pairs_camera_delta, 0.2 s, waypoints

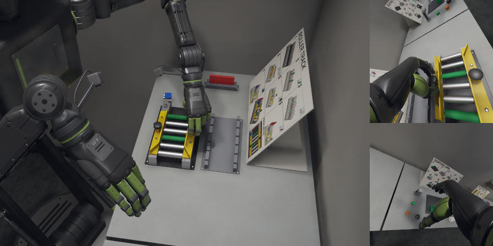R -125 123 759, -1 72 70, 88 33 -33, 96, tips 15 -12 123, 21 106 124, 4 106 125, -13 107 122, -28 104 102. L 21 12 1295, -2 71 70, -23 -69 69, 35, tips 15 -22 124, 23 -72 125, 6 -72 125, -10 -40 66, -21 -40 59. Base. Camera 991, 1 -72 -70

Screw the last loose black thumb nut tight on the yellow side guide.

R: position x=+0 y=+0 z=+0 rotation rx=+0.0 ry=+0.0 rz=-0.1 | L: position x=-1 y=+0 z=+0 rotation rx=+0.2 ry=-9.7 rz=-9.4 thumb thumb_x=+0 thumb_y=+0 thumb_z=+0 index index_x=+0 index_y=+0 index_z=+0 middle middle_x=+0 middle_y=+0 middle_z=-1 ring ring_x=+0 ring_y=+0 ring_z=-1 little little_x=+0 little_y=+0 little_z=+0 | base forward=+0 left=+0 turn_left=+0.0
